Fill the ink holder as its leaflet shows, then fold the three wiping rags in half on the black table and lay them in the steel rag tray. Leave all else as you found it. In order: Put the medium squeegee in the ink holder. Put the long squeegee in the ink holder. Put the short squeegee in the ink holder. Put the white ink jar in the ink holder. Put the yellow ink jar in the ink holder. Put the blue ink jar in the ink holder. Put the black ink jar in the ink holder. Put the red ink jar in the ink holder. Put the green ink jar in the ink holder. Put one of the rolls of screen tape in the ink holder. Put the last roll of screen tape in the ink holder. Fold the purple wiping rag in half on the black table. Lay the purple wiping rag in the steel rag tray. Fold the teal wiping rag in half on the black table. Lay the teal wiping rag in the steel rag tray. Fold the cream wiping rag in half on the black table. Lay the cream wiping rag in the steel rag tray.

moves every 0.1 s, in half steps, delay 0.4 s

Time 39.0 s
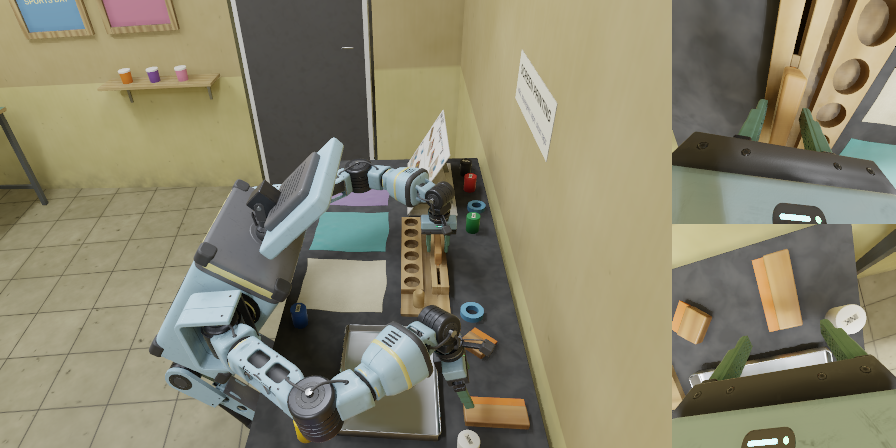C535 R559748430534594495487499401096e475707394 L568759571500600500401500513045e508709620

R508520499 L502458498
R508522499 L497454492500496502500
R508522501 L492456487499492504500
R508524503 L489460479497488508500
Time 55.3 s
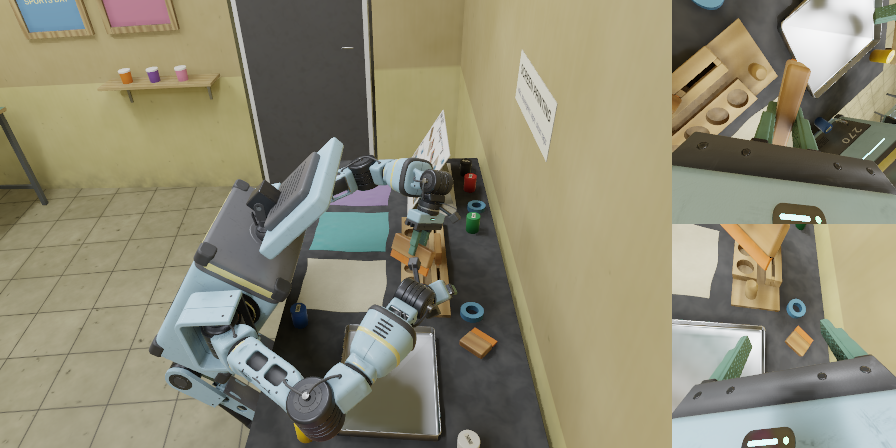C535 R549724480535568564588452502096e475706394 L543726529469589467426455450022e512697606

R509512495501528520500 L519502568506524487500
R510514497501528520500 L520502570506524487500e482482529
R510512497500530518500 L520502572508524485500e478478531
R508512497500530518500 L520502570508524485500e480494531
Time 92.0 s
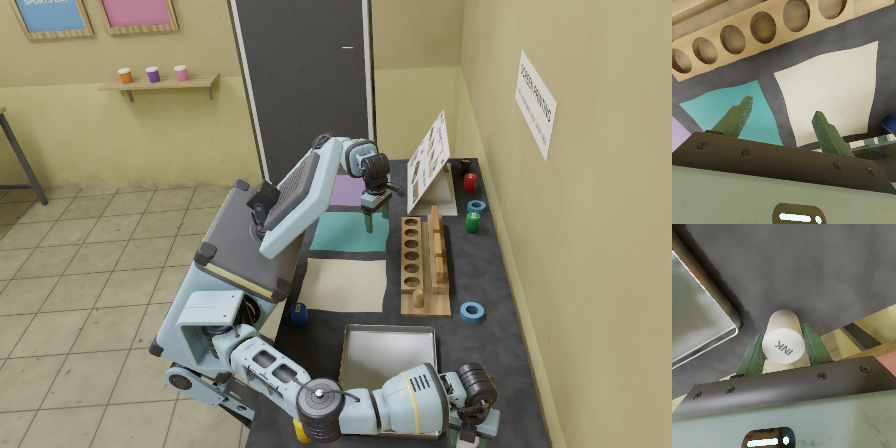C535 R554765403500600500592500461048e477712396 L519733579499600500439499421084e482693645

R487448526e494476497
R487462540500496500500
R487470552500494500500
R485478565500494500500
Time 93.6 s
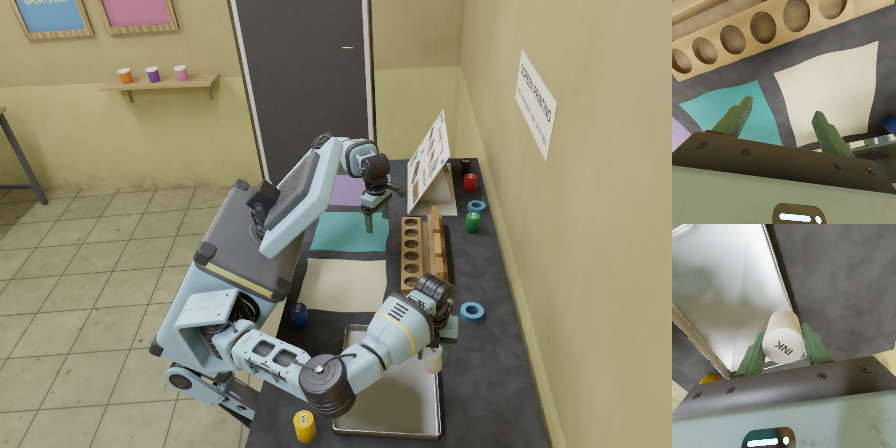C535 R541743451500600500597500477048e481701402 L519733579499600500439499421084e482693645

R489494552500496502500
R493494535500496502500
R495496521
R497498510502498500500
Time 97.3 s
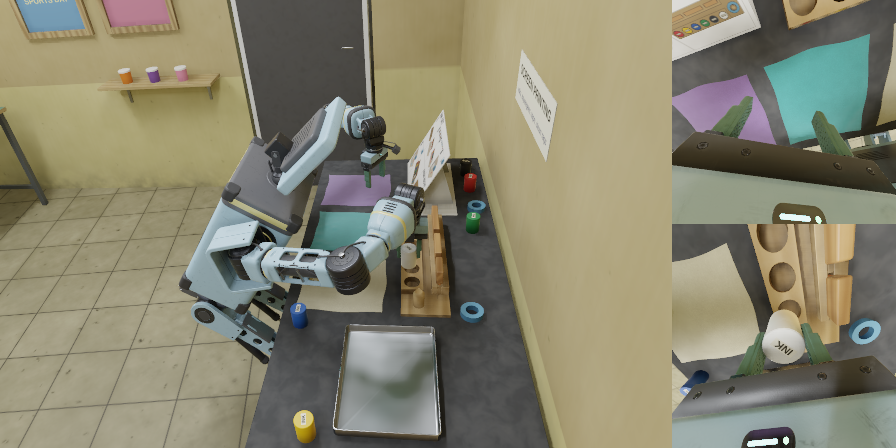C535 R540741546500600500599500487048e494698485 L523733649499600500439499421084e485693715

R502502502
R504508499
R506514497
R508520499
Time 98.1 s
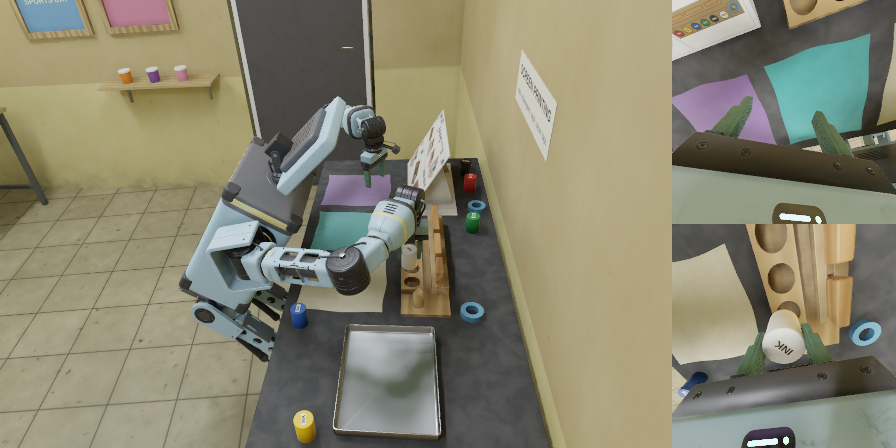C535 R541743546500600501599500487048e494699485 L523733649499600500439499421084e485693715

R502526498
R500522500
R500514500
R502508500
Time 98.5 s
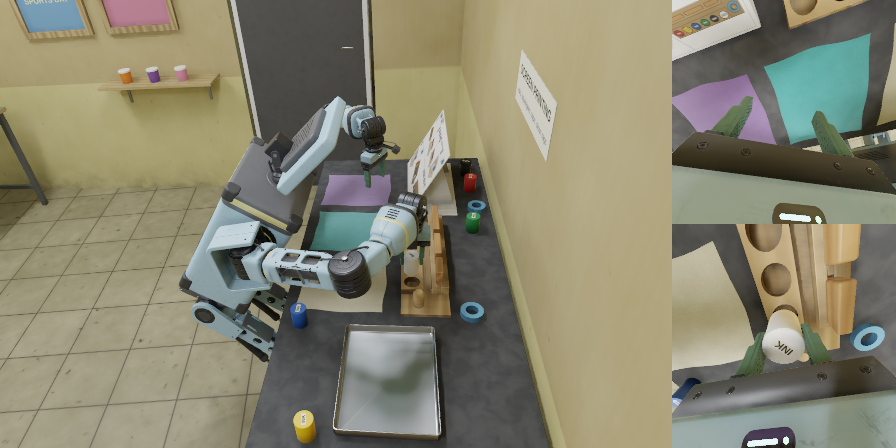C535 R543749545500600500599500487048e495702485 L523733649499600500439499421084e485693715

hold
hold
hold
R498502500
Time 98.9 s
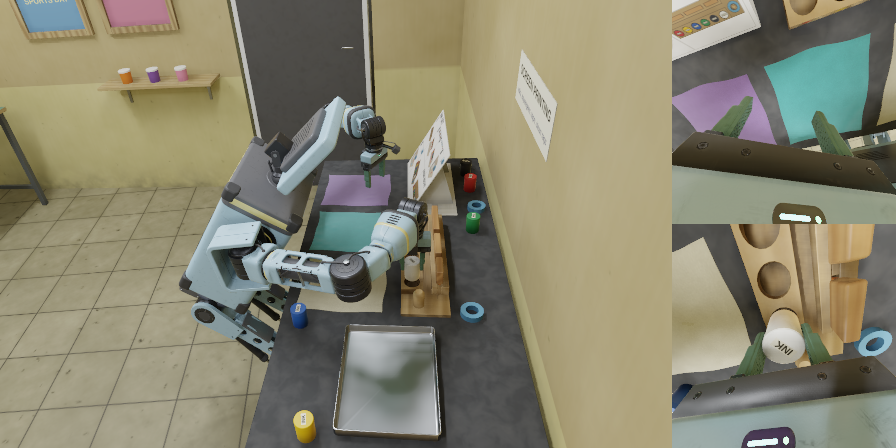C535 R543754545500600500599500487048e495705485 L523733649499600500439499421084e485693715

R498504500
R500508498
R500508498
R498508498
R498508498
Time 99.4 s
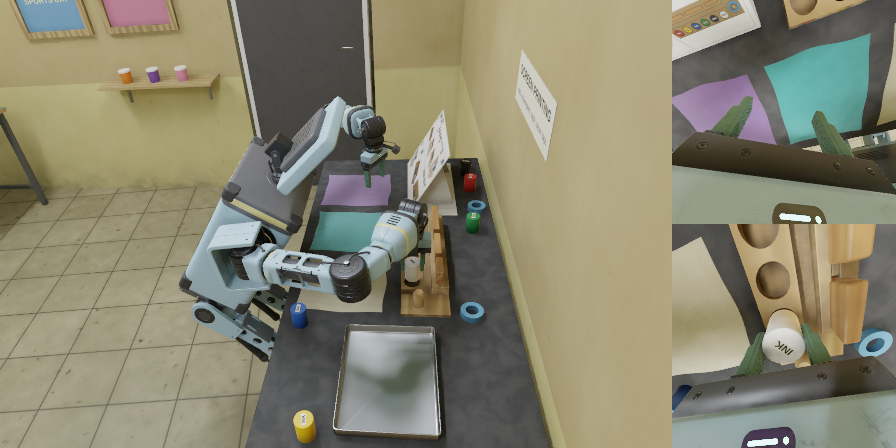C535 R543754545501600500599499487048e495705485 L523733649499600500439499421084e485693715

R500510498
R500508500
R500506500
R500506500
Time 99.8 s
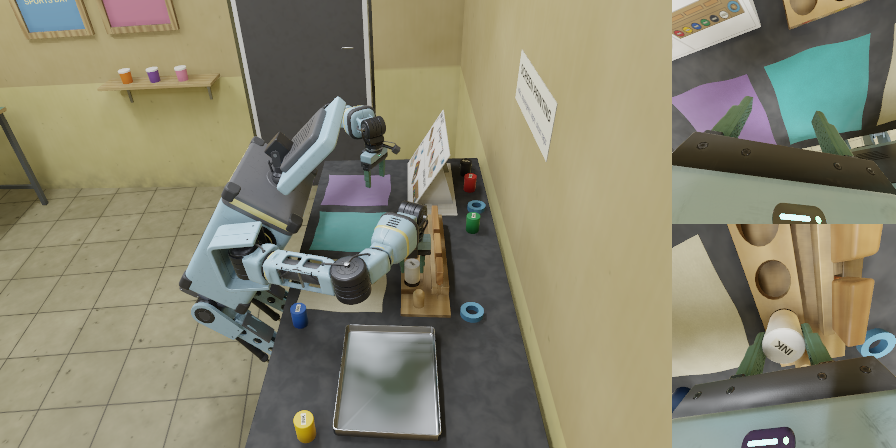C535 R543756545501600500599499487048e495706484 L523733649499600500439499421084e485693715

R500508500e500498500
R500508500e500498500
R500508500e498502496
R500508500e498504496
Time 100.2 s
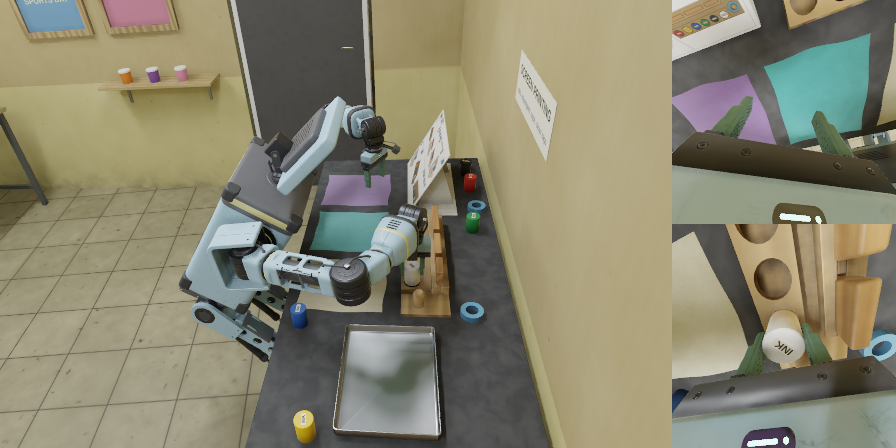C535 R543758545500600500599500487048e495707484 L523733649499600500439499421084e485693715

R500510500e500504500
R500510500
R500508500
R498506500
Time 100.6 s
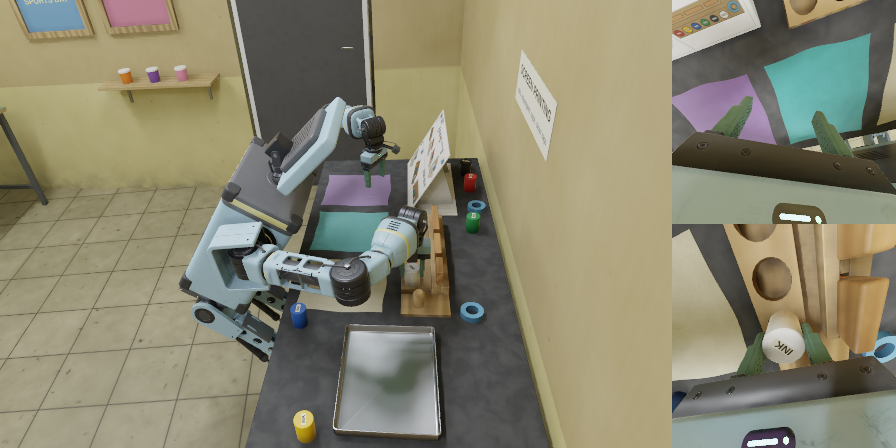C535 R543760544501600500599499487048e495707484 L523733649499600500439499421084e485693715

R498504500
R500504500
R500504500
R500504500
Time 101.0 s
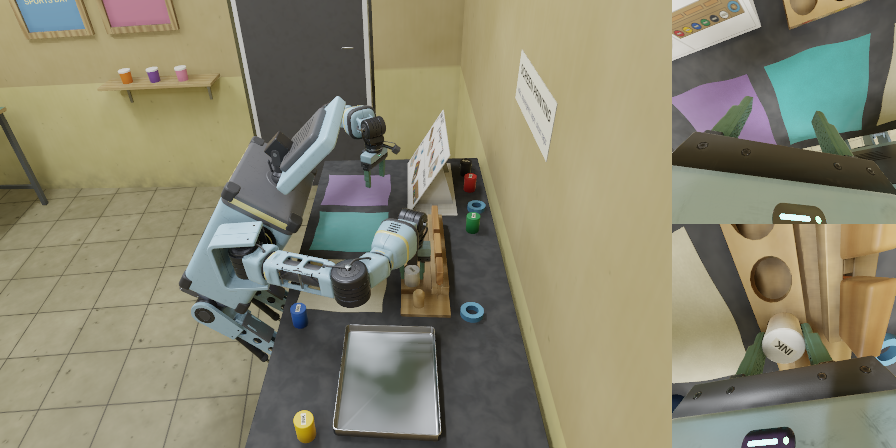C535 R543762544500600500599499487048e495708484 L523733649499600500439499421084e485692715

R500508500
R500500500
hold
hold
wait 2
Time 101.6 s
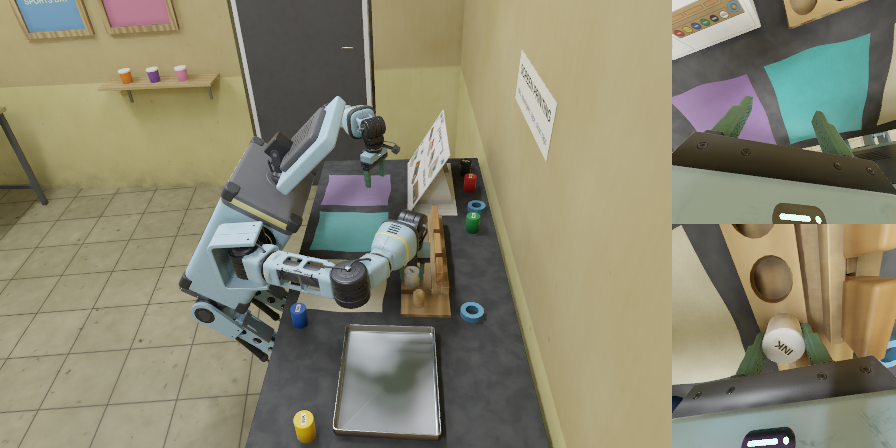C535 R543763544500600500599500487048e495709484 L523733649499600500439499421084e485692715

hold
R500500500500500500520
hold
hold
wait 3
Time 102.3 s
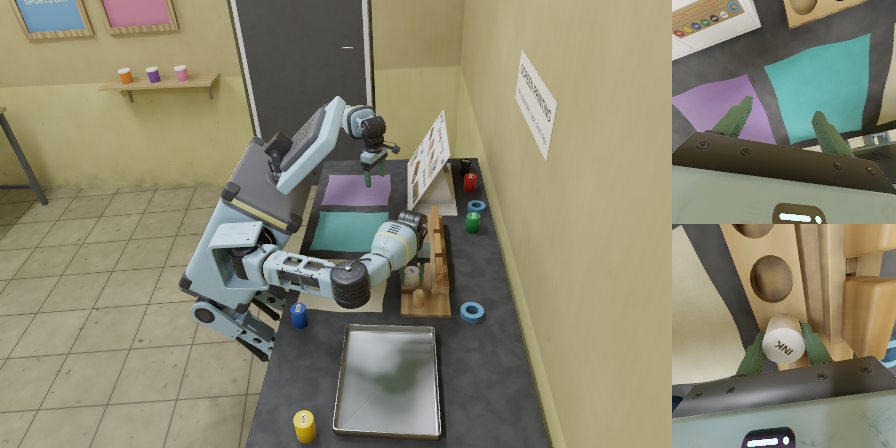C535 R543763544500600500599500487050e495709484 L523733649499600500439499421084e485692715

R500496500
R500488498
R500478498
R498470498
R498462496
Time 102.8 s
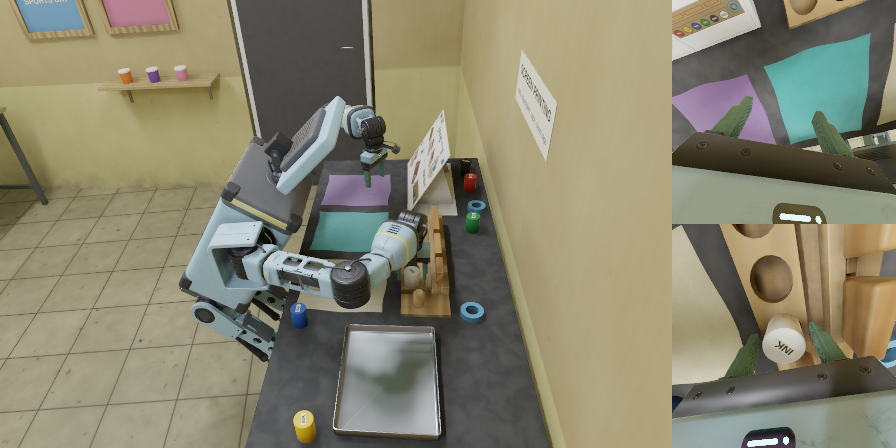C535 R543763544500600500599500487068e495709484 L523733649499600500439499421084e485692715

R495456493500502500500
R490460483500504500500
R483468474500508500500
R475478459500512500500
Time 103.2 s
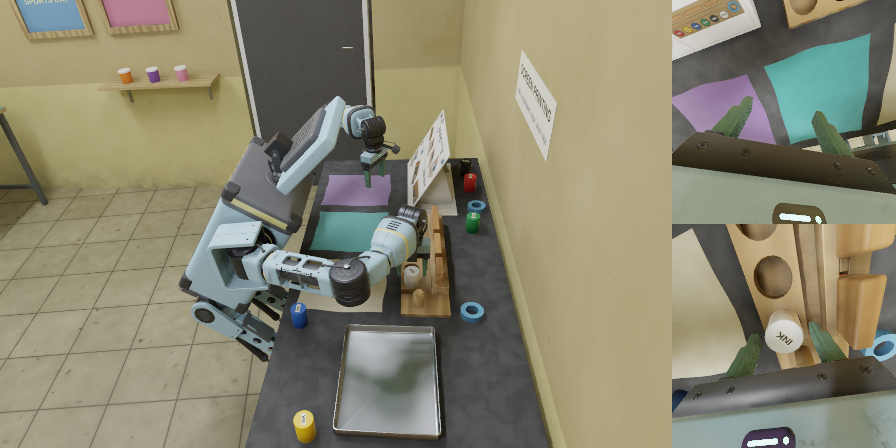C535 R542758544500600500599500487068e494707483 L523733649499600500439499421084e485692715

R467486446500514500504e465492450
R460494437500516502500e454494443
R455498433500518502497e448496440
R453500431500518500500
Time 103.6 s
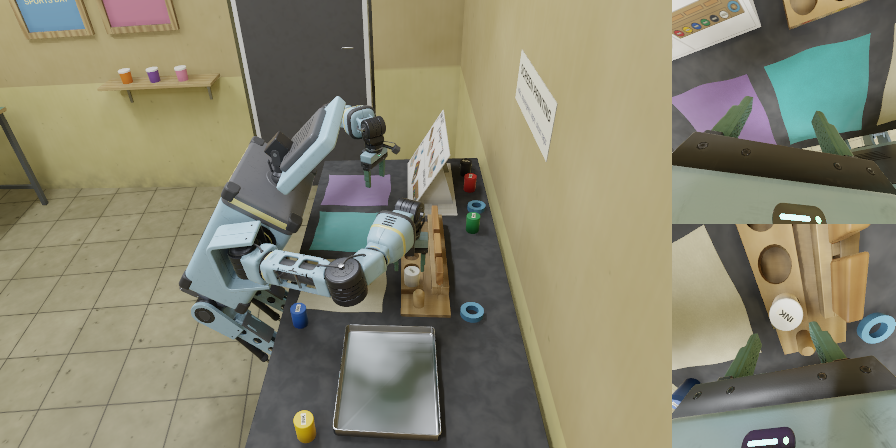C535 R539750539501600500598499482068e492704480 L523733649499600500439499421084e485692715

R453500431500518500500
R455500431500520502500
R455502431500520502500
R455502431500518500500
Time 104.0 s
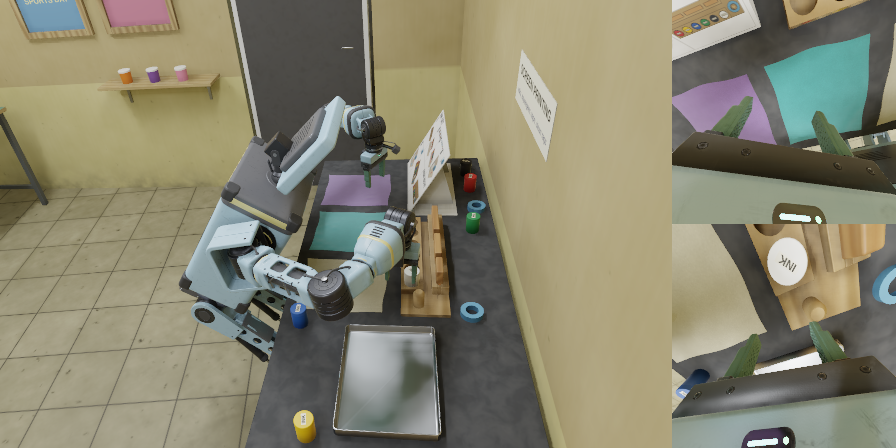C535 R530748525501600500595499470069e482702468 L523733649499600500439499421084e485692715

R457500431500518500505
R457500431500518502500
R455500431500518502500
R453500429498520500500e422504470
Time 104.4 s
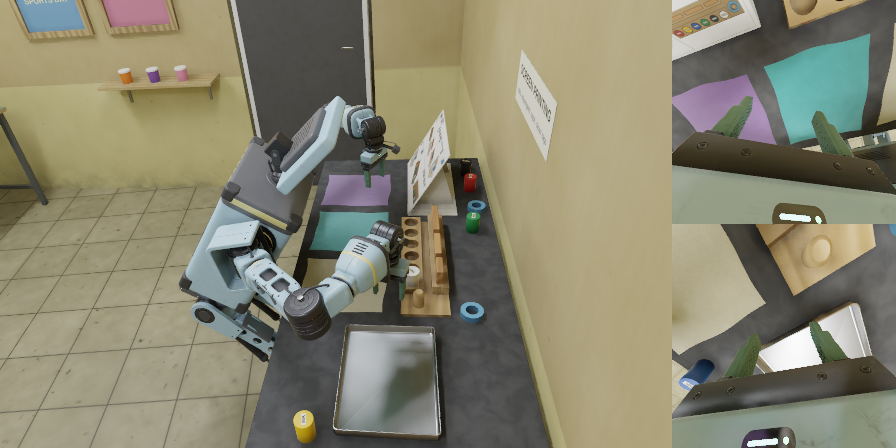C535 R520749510501600500590500456069e469704456 L523733649499600500439499421084e485692715

R451498430498520500500
R451496432500518502500
R453496431500518502503
R455500431500518500500
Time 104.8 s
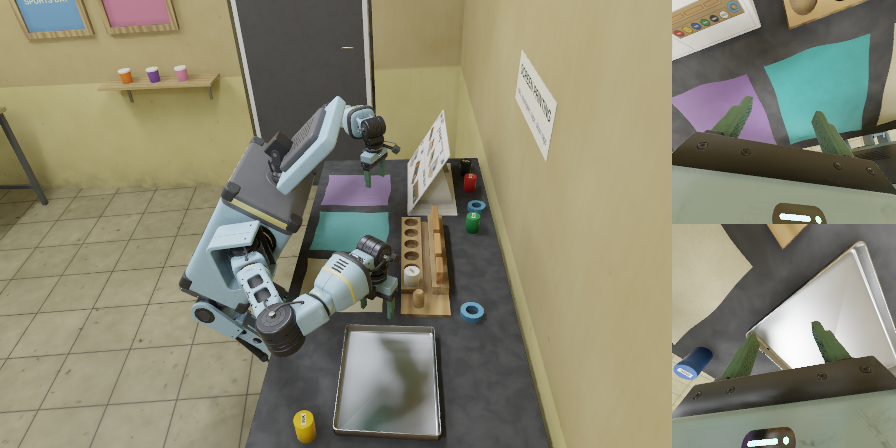C535 R510749495500600500583500444074e453707447 L523733649499600500439499421084e485692715

R455502431500518500496
R453500431500518500500
R453500431498520500500
R455500431498520502500
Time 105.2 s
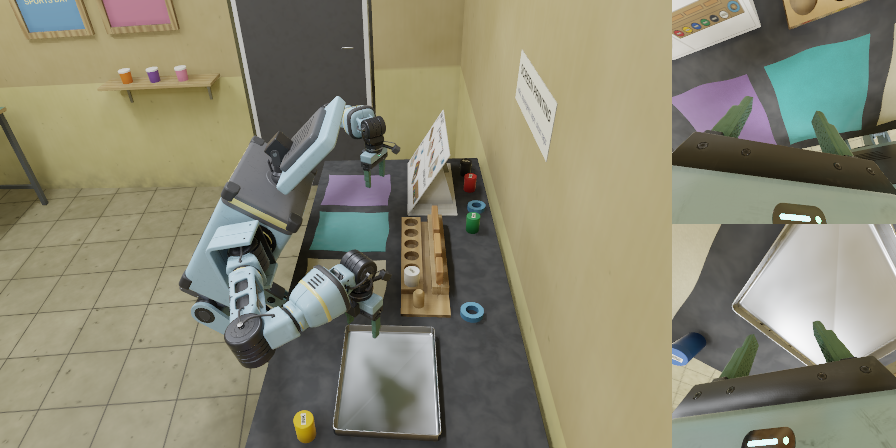C535 R499748479500600500574500432077e435709442 L523733649499600500439499421084e485692715

R455500429500518502500
R453500429500518500500
R453500429500518500505e444516507
R454498427500520500500e453516508
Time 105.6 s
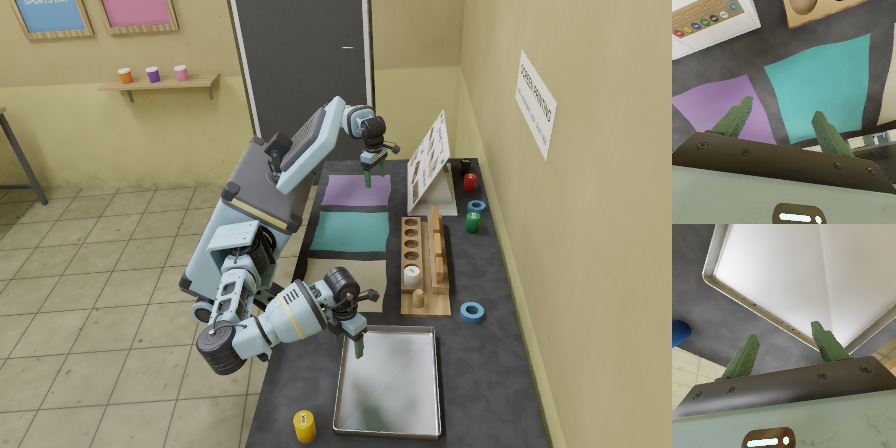C535 R489748464500600500563500422073e419712441 L523733649499600500439499421084e485692715

R454498427498520500497e457512508
R452498427498518500500e457508512
R451498432500518500500
R453500435500518500500e467494512
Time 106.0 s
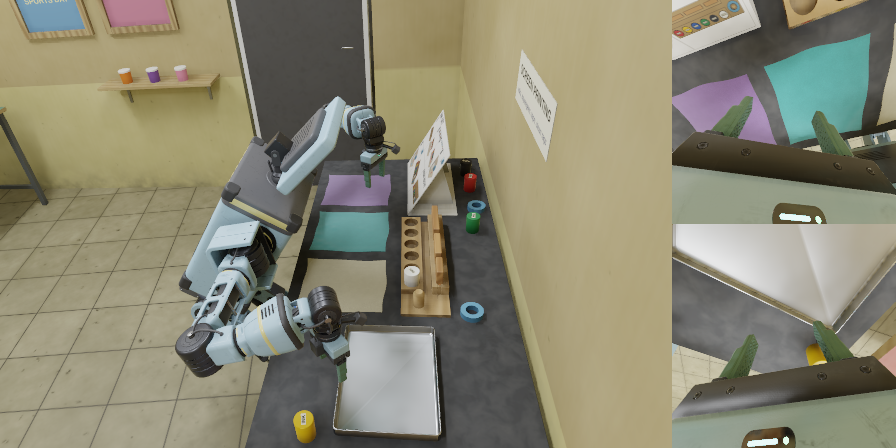C535 R478748448500600501551500414078e406715443 L523733649499600500439499421084e485693715

R460504441500516502500e471484512
R472510451498512502500e477478509
R479514464498510500500
R487516479
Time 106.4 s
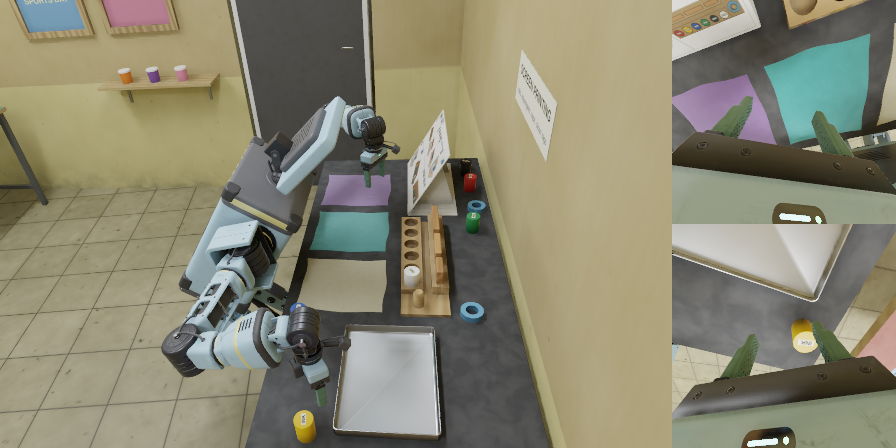C535 R468748432501600501538500408075e396717445 L523733649499600500439499421084e485692715

R495516489
R498514496500502500500
R500508500
R500504500
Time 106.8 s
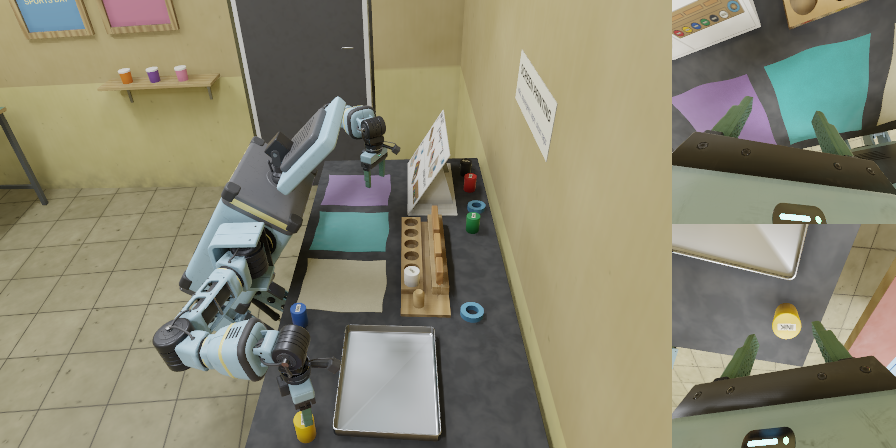C535 R462750423500600500530500405075e391713447 L523733649499600500439499421084e485693715

hold
hold
hold
R500504500
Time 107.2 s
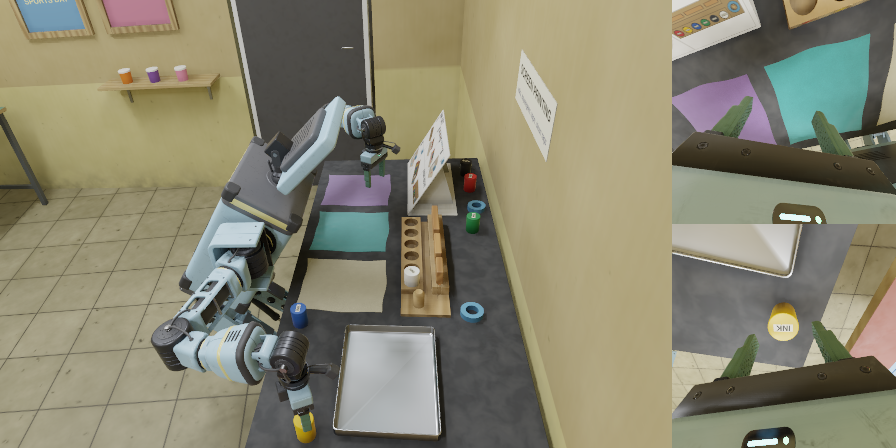C535 R461753422500600500529500404075e390713448 L523733649499600500439499421084e485692715

R500508502
R498514502
R496520501
R496526501
R498530500
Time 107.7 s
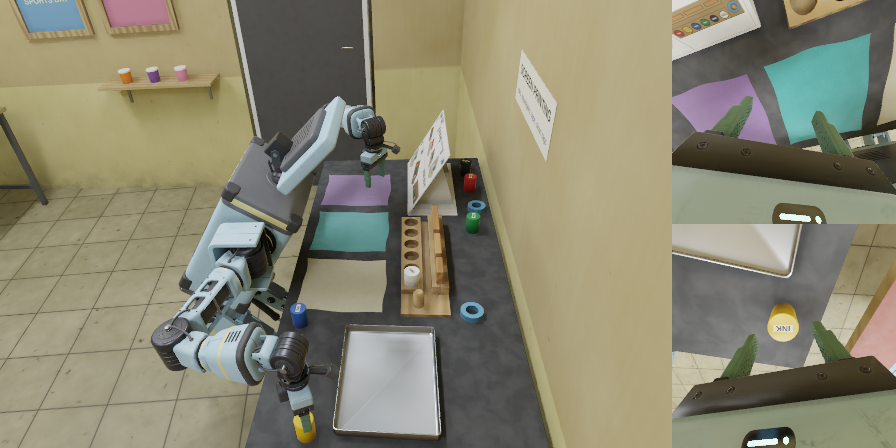C535 R461753422500600500529500404075e390713448 L523733649499600500439499421084e485692715

R496532501
R496530502500498500500
R498528502
R498524502e498508500
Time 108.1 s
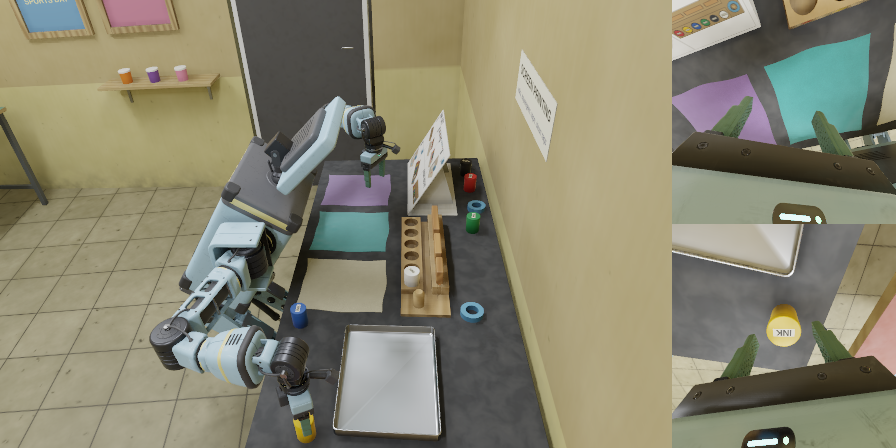C535 R461758422500600500529500404075e389713448 L523733649499600500439499421084e485692715

R498516500
R498510498
R498506500
hold
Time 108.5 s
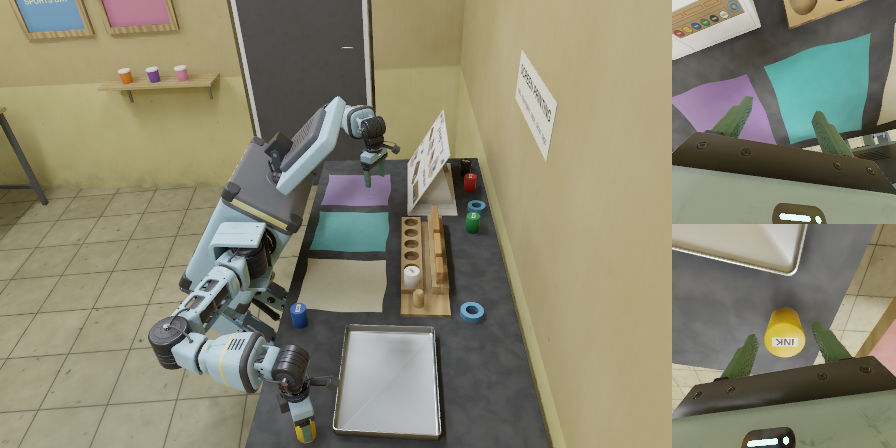C535 R460765422500600500530500404075e388713449 L523733649499600500439499421084e485692715

hold
hold
R500500500500500500460
R500500500500500500460
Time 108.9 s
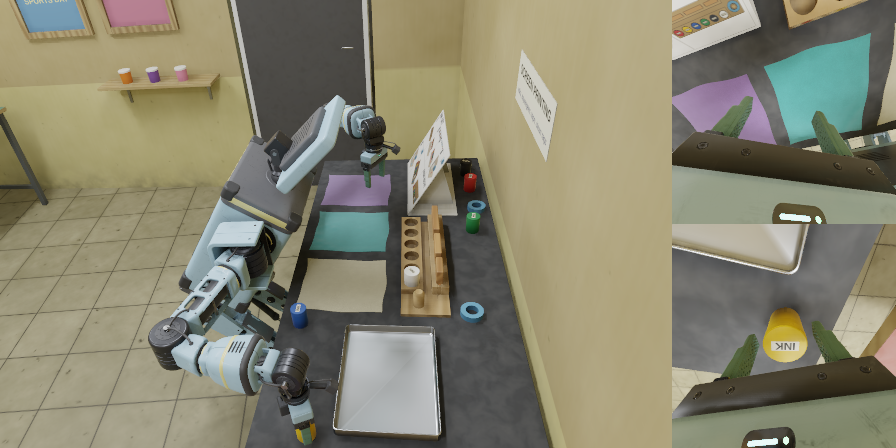C535 R460767423500600500530500404075e387714449 L523733649499600500439499421084e485692715

R500500500500500500460
R500500500500500500460
R500500500500500500490
R500500500500500500490
R500500500500500500490
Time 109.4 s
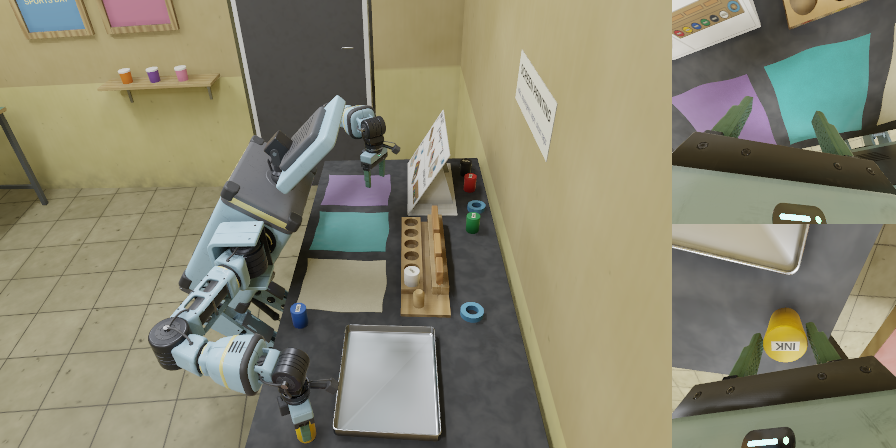C535 R460767423500600500530500404053e387714449 L523733649499600500439499421084e485692715

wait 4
R502494502e502514500 Le502508498
R502486504
R503474506
R505464507
R507456511
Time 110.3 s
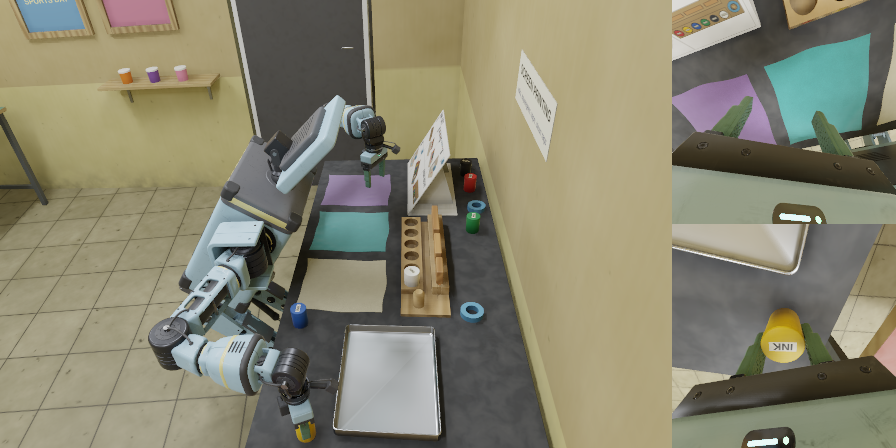C535 R460767423500600500530500404048e387714449 L523733649499600500439499421084e485692715

R510448513
R512446517
R513448523500498500500
R518456532500494500500
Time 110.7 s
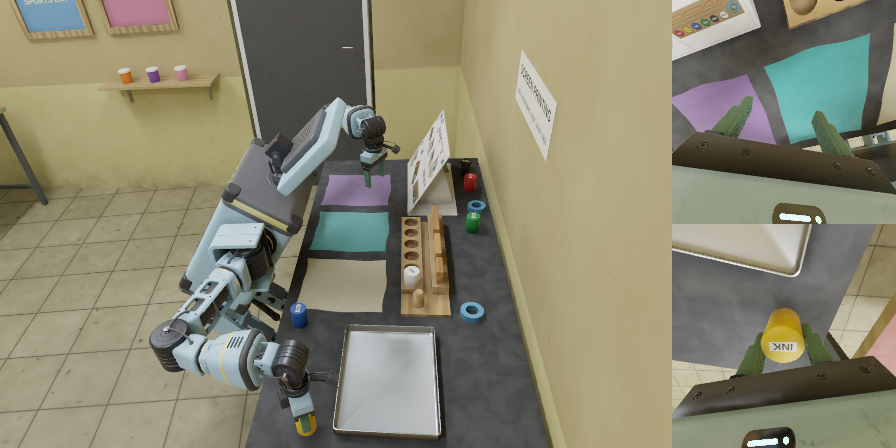C535 R461760424500600500529500404048e388715449 L523733649499600500439499421084e485693715

R526466543500490500500e519482493
R535478554500486500500e521476493
R540488563500484500500e531488490
R545496567500482500500e541502487
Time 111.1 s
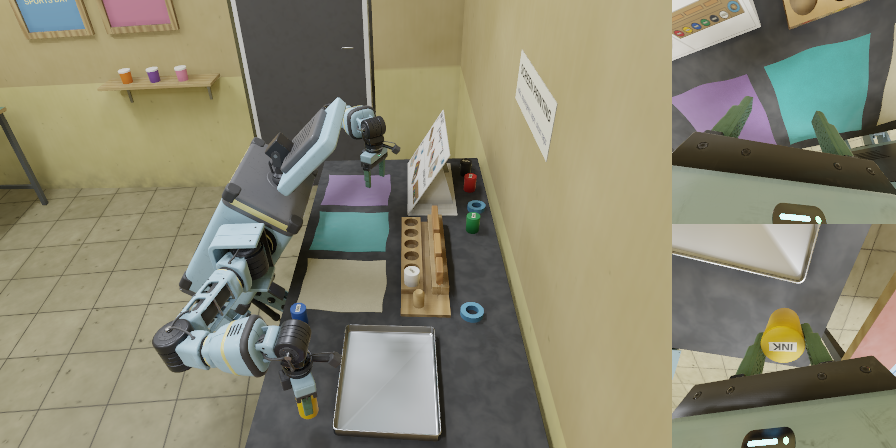C535 R463750427500600500530500405048e391714447 L523733649499600500439499421084e485693715

R547500569500480500500
R547500569500480500500
R545496569502482500500
R545496571502482500500
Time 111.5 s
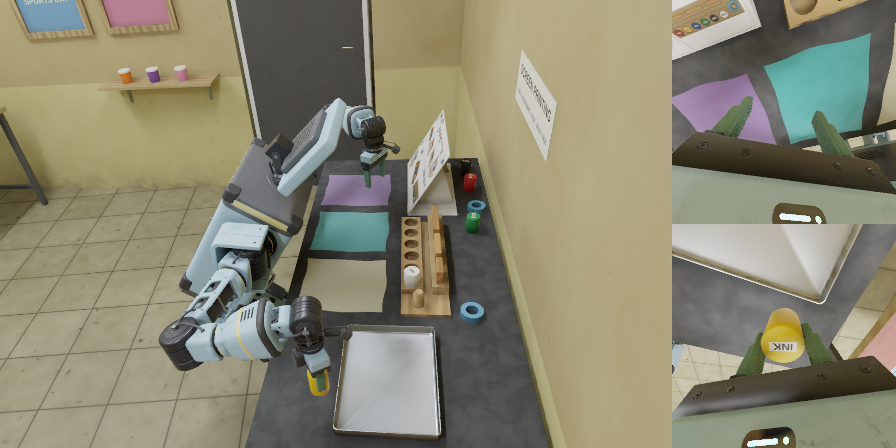C535 R471745441500600499541499409048e396711446 L523733649499600500439499421084e486693715

R545496571500480500500
R547496571500480500500
R548496573500480500500
R548498573500482500500
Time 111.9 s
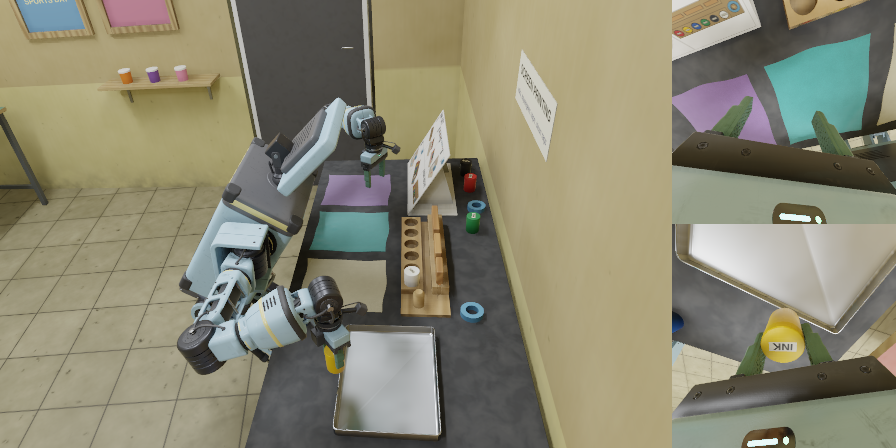C535 R482744456500600500554500416048e408712443 L523733649499600500439499421084e486693715

R548498573500482500500e579498506 Le500500500
R548496573502480500500
R548496573502480500500
R547498571500482500500
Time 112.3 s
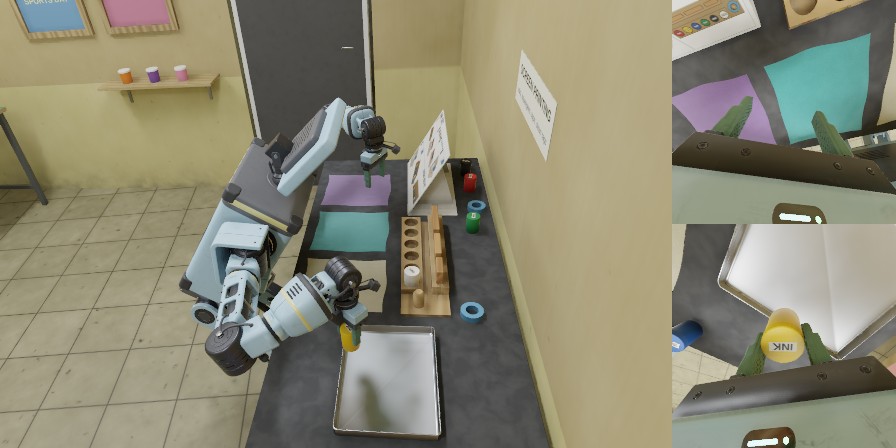C535 R492744472500600499566500425048e424713441 L523733649499600500439499421084e486693715

R547496569500482500500
R547496571500480498500
R548498573500480498500e575484535
R548498573500482500500e569472538
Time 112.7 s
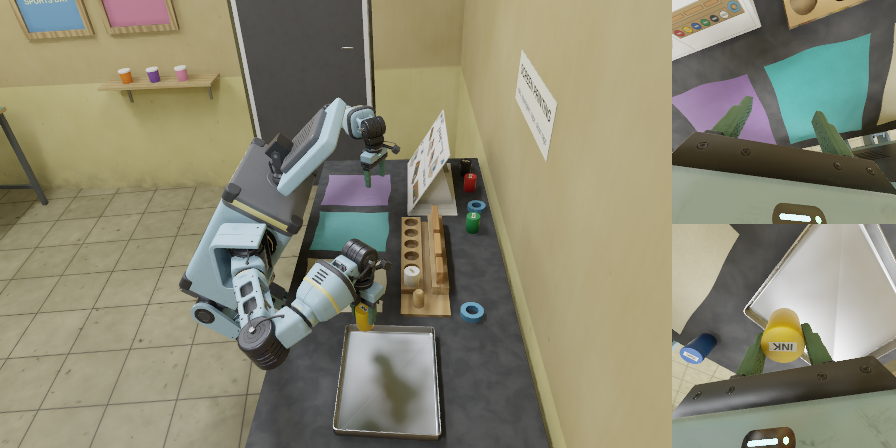C535 R503743488500600500576500435048e442713444 L523733649499600500439499421084e486693715

R548496573502482500500e566474540
R547496571502480500500e564480544
R547496569500480500500e560476547
R547496569500480498500e557472549
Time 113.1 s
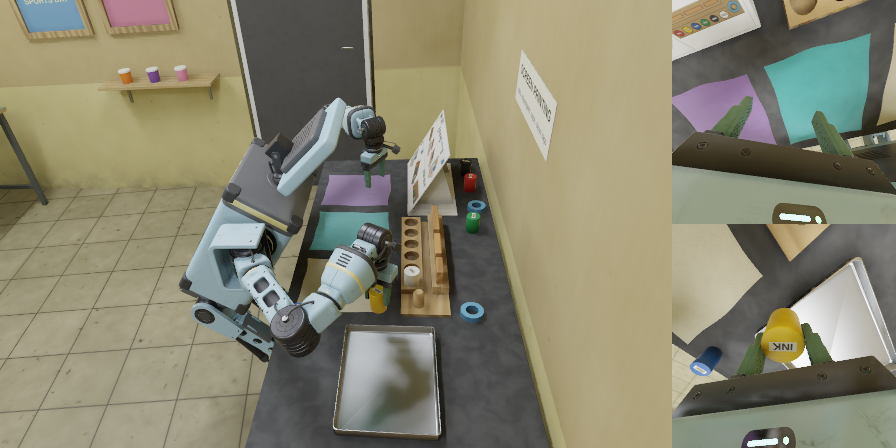C535 R512743502500600499584500446048e460712450 L523733649499600500439499421084e486693715

R547498571500482498500e555482553
R547498571500482500500e556492559
R545498569500480500500e552494560
R543498567500480498500e546494561
